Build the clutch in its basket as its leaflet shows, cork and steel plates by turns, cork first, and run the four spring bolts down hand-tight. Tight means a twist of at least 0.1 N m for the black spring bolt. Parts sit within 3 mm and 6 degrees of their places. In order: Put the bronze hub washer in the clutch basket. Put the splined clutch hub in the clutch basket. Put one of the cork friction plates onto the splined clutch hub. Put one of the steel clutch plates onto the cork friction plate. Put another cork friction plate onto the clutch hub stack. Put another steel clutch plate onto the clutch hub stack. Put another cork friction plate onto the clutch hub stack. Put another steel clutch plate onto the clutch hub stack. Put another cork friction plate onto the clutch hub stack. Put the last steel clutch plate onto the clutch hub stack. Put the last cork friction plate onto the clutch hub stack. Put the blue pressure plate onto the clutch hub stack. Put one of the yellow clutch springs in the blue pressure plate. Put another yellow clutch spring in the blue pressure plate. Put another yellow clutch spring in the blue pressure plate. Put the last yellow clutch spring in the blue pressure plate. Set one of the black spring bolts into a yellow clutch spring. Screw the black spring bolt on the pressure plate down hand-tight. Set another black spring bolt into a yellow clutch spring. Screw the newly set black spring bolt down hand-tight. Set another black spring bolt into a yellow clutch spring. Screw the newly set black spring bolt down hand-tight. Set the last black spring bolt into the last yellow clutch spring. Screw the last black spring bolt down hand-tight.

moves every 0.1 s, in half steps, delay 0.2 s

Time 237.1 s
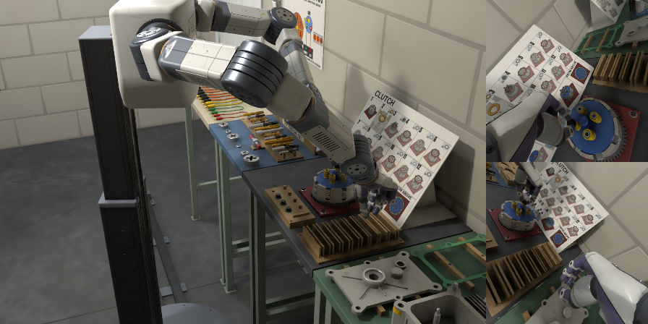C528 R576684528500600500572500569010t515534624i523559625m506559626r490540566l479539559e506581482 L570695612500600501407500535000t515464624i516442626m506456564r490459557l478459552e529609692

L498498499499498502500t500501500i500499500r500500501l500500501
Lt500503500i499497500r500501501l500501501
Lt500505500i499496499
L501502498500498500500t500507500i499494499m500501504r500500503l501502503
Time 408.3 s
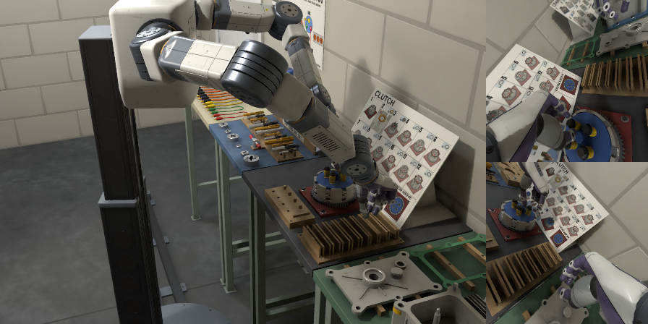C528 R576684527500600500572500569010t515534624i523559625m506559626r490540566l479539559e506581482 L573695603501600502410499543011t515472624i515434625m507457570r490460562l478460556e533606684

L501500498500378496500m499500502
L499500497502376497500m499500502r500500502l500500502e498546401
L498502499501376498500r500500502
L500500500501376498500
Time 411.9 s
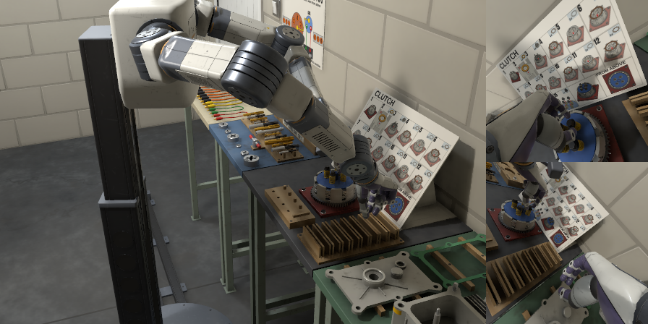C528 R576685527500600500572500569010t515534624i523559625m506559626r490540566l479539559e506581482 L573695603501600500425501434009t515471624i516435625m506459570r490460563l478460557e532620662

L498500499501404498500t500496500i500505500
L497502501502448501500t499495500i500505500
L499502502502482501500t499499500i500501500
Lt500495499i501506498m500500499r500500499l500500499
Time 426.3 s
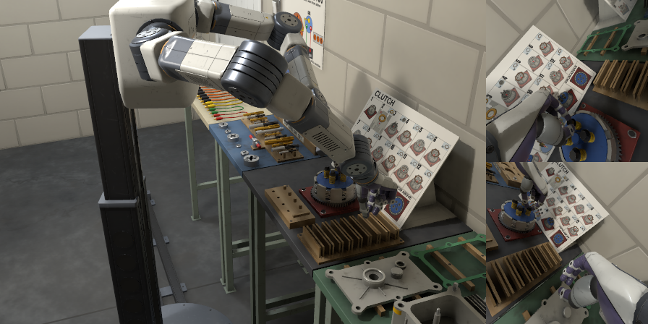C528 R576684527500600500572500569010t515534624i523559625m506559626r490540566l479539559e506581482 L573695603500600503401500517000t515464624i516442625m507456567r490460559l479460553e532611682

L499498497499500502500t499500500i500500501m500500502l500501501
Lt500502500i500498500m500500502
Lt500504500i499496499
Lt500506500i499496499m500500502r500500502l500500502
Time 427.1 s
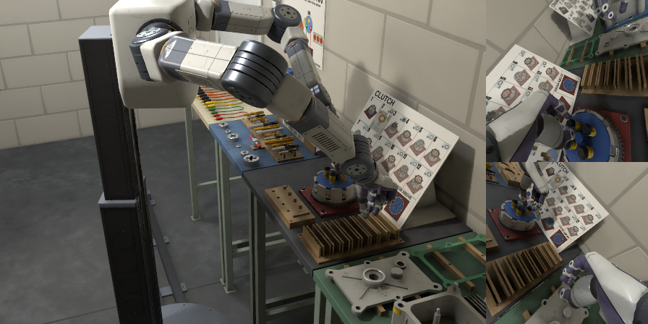C528 R576685527500600500572500569010t515534624i523559625m506559626r490540566l479539559e506581482 L573695603500600502412499548009t515470624i515436625m507456568r490460560l478460554e532608685

L500502500498412499500m500500502r500500502l500500502
L498500499499384497500m500500502e503554432
L501500498499376497500r500500502l500500502
L501500498501378498500r500500502e501546405
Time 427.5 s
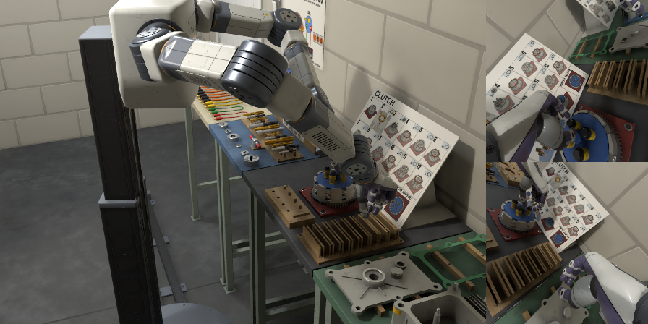C528 R576684528500600500572500569010t515534624i523559625m506559626r490540566l479539559e506581482 L573695603499600501402499522011t515471624i515434625m506457572r490460563l479461557e532612682

L500502500501378498500
L500500500502378497500
L497500501501378498500t500497500i500505500e484536397
L497500501501378498500t500497501i500509501
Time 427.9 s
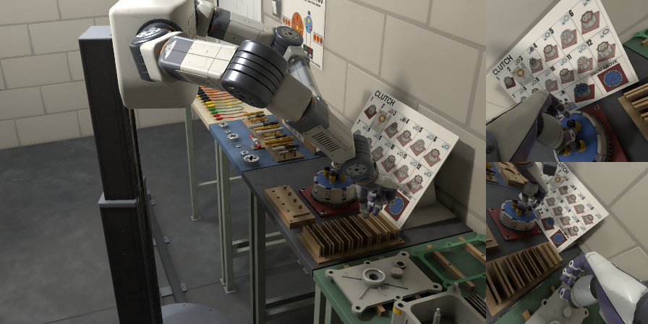C528 R576685527500600500572500569010t515534624i523559625m506559626r490540566l479539559e506581482 L573695603500600500418500442011t515471624i515434625m506457574r490460566l479461559e532622665

L497500501501384498500i500504500
L496502500502424501500t500497500i501505500
L498502499500466500500t500495500i500502499
Lt500497499i500505499
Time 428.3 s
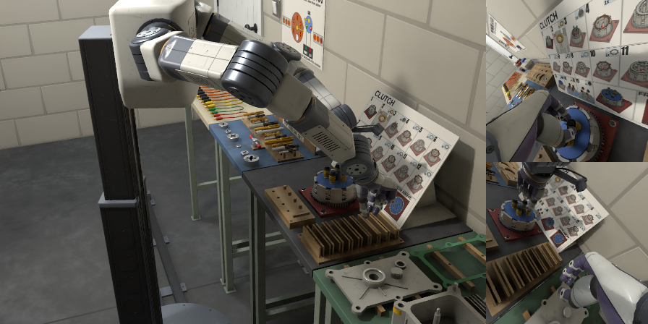C528 R576684527500600500572500569010t515534624i523559625m506559626r490540566l479539559e506581482 L573695603501600501486501401005t515469625i515440626m506457574r490460566l479461559e528628646

L500500500500508500500t501492498i502511497m500500498r500500498l500499499
L502500501502546501500t501486495i503517494m500500497r500500497l501500497e511492537
L503500499502590501500t502482493i504520492m500500497
L501500498502616501500m500500497r500500497l501499497
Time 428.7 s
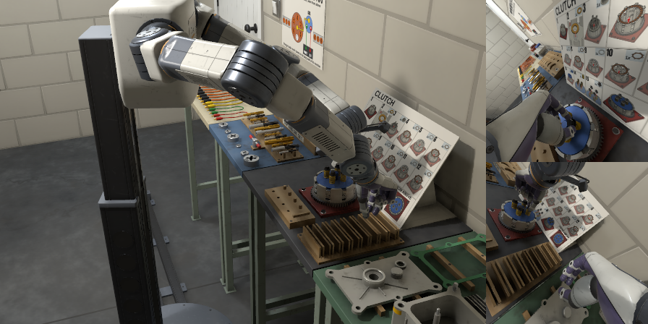C528 R576684527500600500572500569010t515534624i523559625m506559626r490540566l479539559e506581482 L573695603501600501500501400002t515466624i516441626m506456574r490460565l479461559e527628642

L500498500501622503500t503482493i503521491m500500497r500500497l501500497e520466600
L501498498499624502500m500500497
L501498498501622503500t505482494m500500497r500500497l500500498e511450602
L499498497501622503500
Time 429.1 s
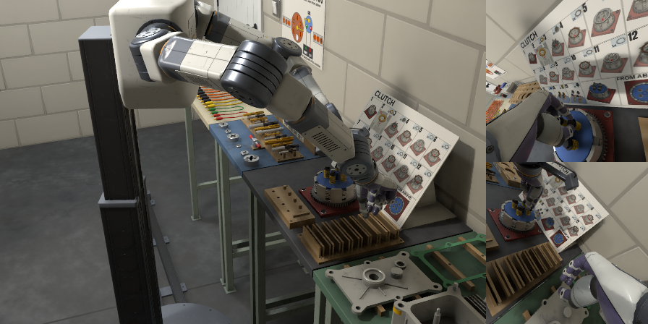C528 R575684527500600500572500569010t515534624i523559625m506559626r490540566l479539559e506581482 L573695603501600502436502423000t513464623i520443626m506456570r491460561l479460555e531625658

L499498497501622503500t506481493i501519492m500500497r499499497l500499498e500446593
L498498499500624504500t506482494m500500497
L498498499500616504500t506483494i501517493e497444563
L498498499499574502500t505484495i503517494m500499498r500499499l500499499
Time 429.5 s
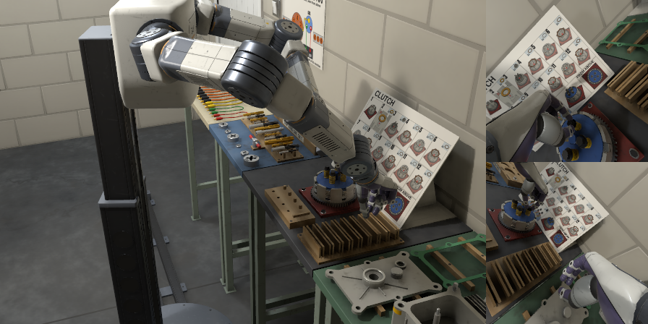C528 R576685527500600500572500569010t515534624i523559625m506559626r490540566l479539559e506581482 L573695603501600502400501495000t513465624i518443625m506456566r491460558l479460553e532615677

L499498497497532501500t502488496i502512496
L498500496t499496499i500504499m500500501
Lt498501500i499499500m500501501r500501500l500501501
Lt499503500i499497500
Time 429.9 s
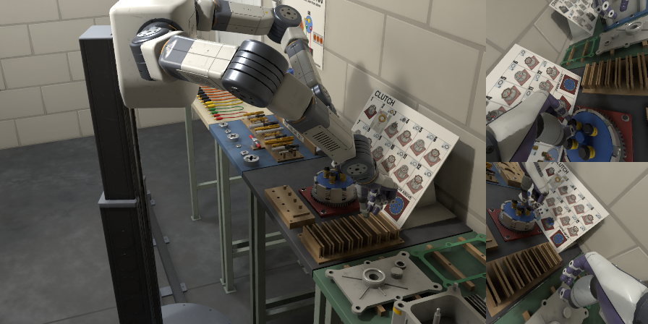C528 R576684528500600500572500569010t515534624i523559625m506559626r490540566l479539559e506581482 L573695604501600503412499548001t517465624i517442626m506455563r490459557l479459552e532608685

L498500499500490500500t500505500i500496499
L500500500500452500500t500507500i500494499m500501504r500500503l501501503e501526479
L502500501498410499500t500504500i500494499m500500505r500500504l501501504e503542455
L500502500499384497500i499497500m500500504r500499505l500500503
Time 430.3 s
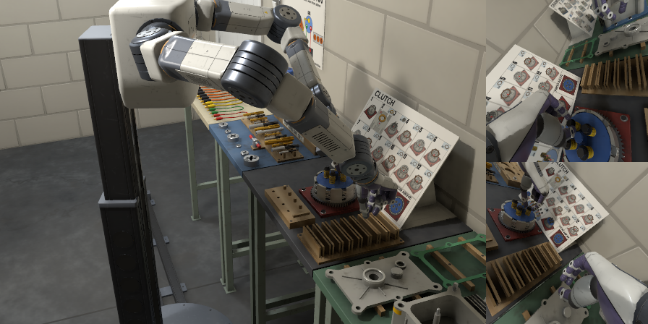C528 R576684527500600500572500569010t515534624i523559625m506559626r490540566l479539559e506581482 L573695603500600502412499547005t515468624i515439626m506456565r490460557l478460552e532608685

L501500498499376497500m500500502r500500505l500500502e503552413
L501500498501376498500m500500502r500500504l500500502
L500500500501376498500i500501500m500500502r500501503l501501502
L499502502501376498500m500500502l500500502e489544398
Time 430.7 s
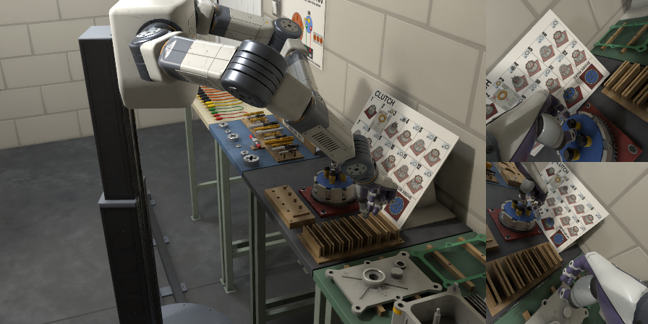C528 R575684527500600500572500569010t515534624i523559625m506559626r490540566l479539559e506581482 L573695603500600501400500491012t515472624i515433625m506457569r490459562l479461556e532617674

L499502502501376498500t500495500i501505500m500500504r500500501l500500502
L500500500501378498500
L497500501501384498500i500505500e481516403
L497502501503422499500t499496500i500505500
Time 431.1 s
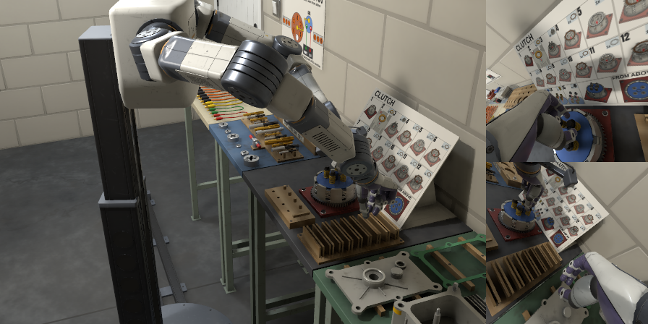C528 R576685527500600500572500569010t515534624i523559625m506559626r490540566l479539559e506581482 L573695603501600500448501414010t516471624i515435625m507457572r490460566l479461559e530626655

L497502501502464501500t499496500i500505500
L499500502500492500500t499500500i500501500
L499500502500508500500t501494498i502508497m500500499r500500499l500500499
L502500501500548500500t502487495i503515494m500500497r500500497l501500497
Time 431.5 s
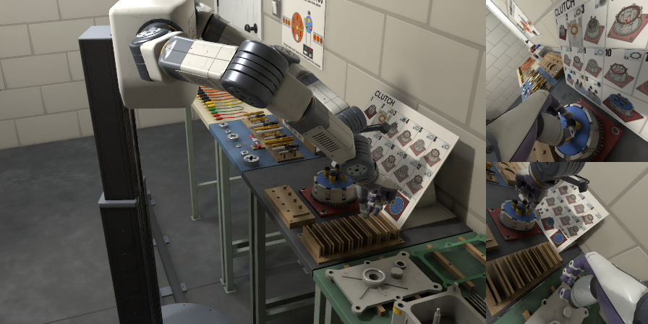C528 R576685527500600500572500569010t515534624i523559625m506559626r490540566l479539559e506581482 L573695603501600501501501400002t515466624i515440626m507457574r490460566l478461559e527628642

L501500498500590500500t502481493i503518493
L501498498500616500500m500500497r500500497l501499497e523478595
L500498500501622503500i503518493m500500497r500500497l501499497
L500498500501622503500m500500497e518456599
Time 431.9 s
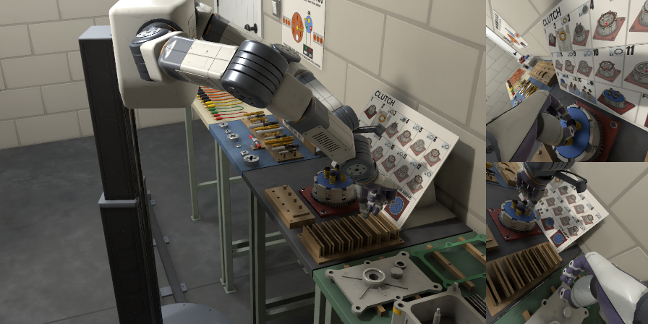C528 R576685527500600500572500569010t515534624i523559625m506559626r490540566l479539559e506581482 L573695603501600501473501404000t515465624i516442625m507457572r490460564l479461557e528628649

L500498500501622503500m500500497r500500497l500500498
L501498498501622503500t503482493m500500497r500500497l500500498e505450596
L499498497501622503500
L499498497501624503500m500500497r499499498l500499498e497444584
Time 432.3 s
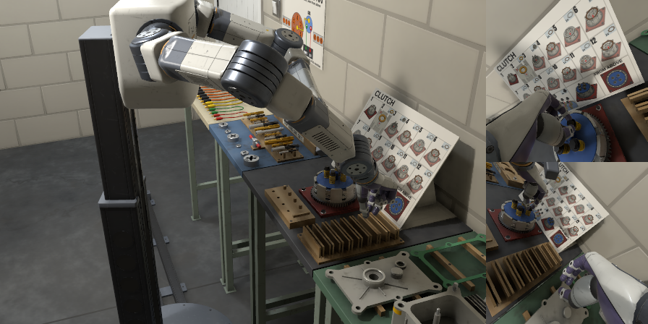C528 R576684528500600500572500569010t515534624i523559625m506559626r490540566l479539559e506581482 L573695603500600501411501455000t514465624i517442625m507457569r491460560l479460554e532621668

L498498499499616502500
L498498499499576502500
L499498497497532501500t503486496i502514495m500500499r500499499
L499498497t500495499i500505499m500499500r501500500
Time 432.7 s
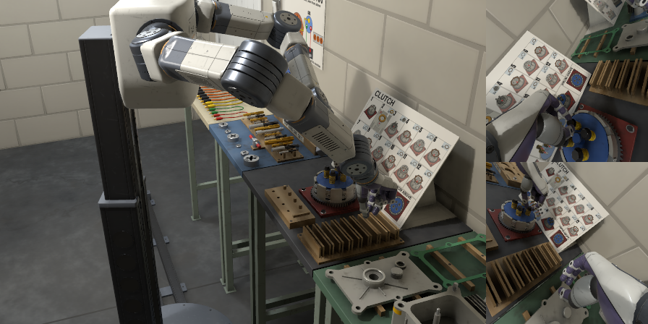C528 R576684528500600500572500569010t515534624i523559625m506559626r490540566l479539559e506581482 L573695603500600503404499526000t515464624i517442625m507457566r490459558l479460552e532611684

L499498497499498502500t500501500i500499500m500500501
Lt500503500i500497500r500501501
Lt500505499i500495499
Lt501506500i499495500m500500502r499500503l500501504
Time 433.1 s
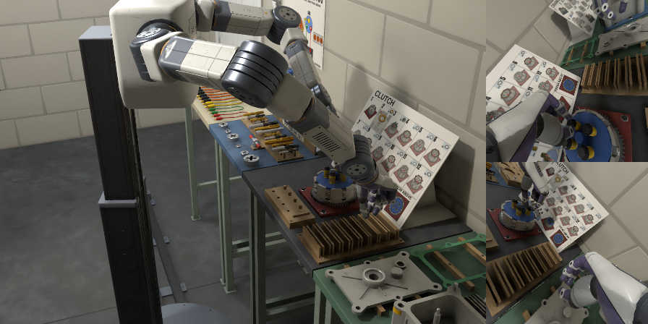C528 R576685527500600500572500569010t515534624i523559625m506559626r490540566l479539559e506581482 L573695603500600502412499548002t514465624i517441626m507456565r491459557l479459552e531609686

Lm500500506r500501504l500501503
Li499498500l500501506
L499502502500476500500i499499500m500500502r500500505e501510491
L499502502501432498500m499500502l500500504
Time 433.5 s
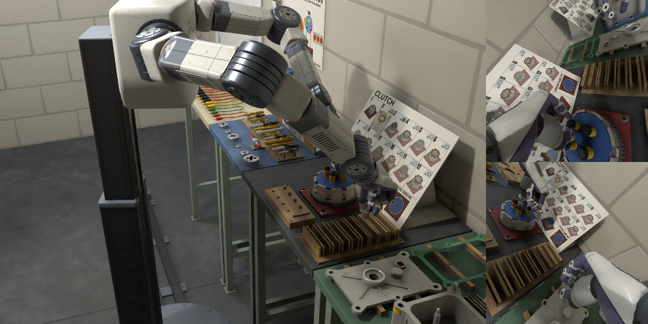C528 R576684527500600500572500569010t515534624i523559625m506559626r490540566l479539559e506581482 L573695603500600502412499548010t515471624i516435625m507457568r490460560l479460554e531609686

L498500499499396497500m499500502r500499503e503548444
L501498498499380497500
L503500499499376497500m500500502r500500501e502550406
L500502500501376498500m500500502
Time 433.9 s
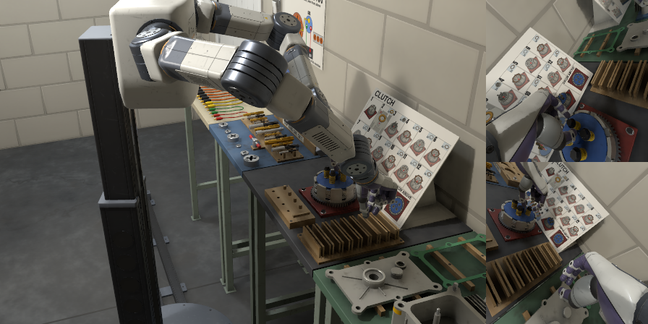C528 R576684528500600500572500569010t515534624i523559625m506559626r490540566l479539559e506581482 L573695603499600501401499512012t515472624i515434625m506457572r490460565l478461559e532614681

L500500500501376498500e492544395
L498500499501378498500
L500500500501378498500t500496500i500505500
L497500501501378498500e481520398
